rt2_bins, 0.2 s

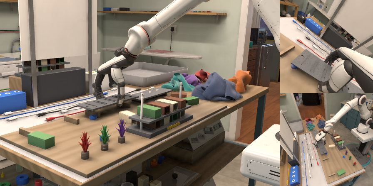R 770 54 913, 1 0 -100, 100 0 1, 79, tips 21 17 177, 33 117 178, 9 117 178, -15 60 80, -31 59 72. Base. Camera -74 975 1233, 59 -78 -23, -79 -61 3

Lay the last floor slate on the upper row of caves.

0 108 128 141 128 128 128 135 128 128 128 128 128 128 128 128 128 128 128 128 128 128 128 128 128 128
